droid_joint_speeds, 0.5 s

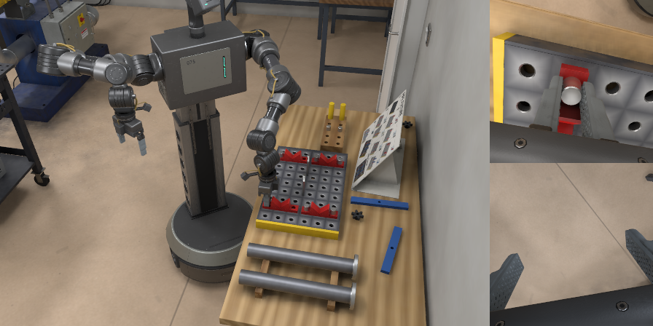R joints 147 56 -132 132 -77 27 -138, 376 -383 1172, 0 0 -100, 90 45 0, 110. L joints 92 -6 -124 57 -62 19 -150, 609 49 917, 0 1 -100, -80 60 0, 20. Torso joints 814. Base. Camera 1838 -527 2238, -72 28 -64, 39 92 -3

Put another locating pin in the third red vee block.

[0.00, 0.00, 0.00, 0.00, 0.00, 0.00, 0.00, 0.00, 0.00, 0.00, 0.00, 0.01, 0.00, -0.01, 0.00, 0.69, 0.000, 0.000, 0.000, 0.000]
